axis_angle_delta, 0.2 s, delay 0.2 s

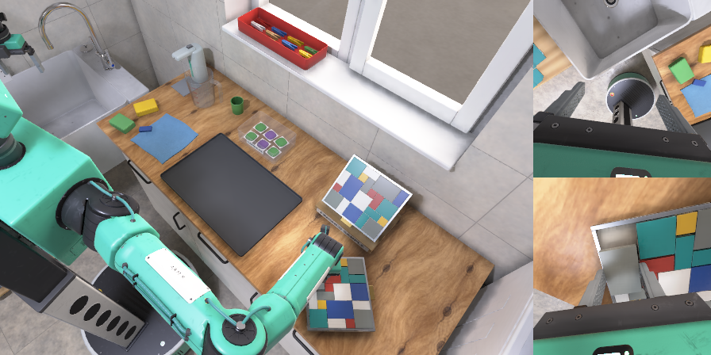R 320 -686 41, 0 0 -100, 51 -86 0, 51. L 348 506 304, 0 0 -100, 59 -80 0, 110. Base. Camera -38 -731 1065, 48 29 -83, 52 -85 0

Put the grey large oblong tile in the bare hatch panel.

right position: 0.0 -0.2 -0.3; gripper: 4.5
left position: 0.0 0.0 0.0; rotation: -0.99 0.12 0.00 0.1
base: 0.0 0.0 0.0
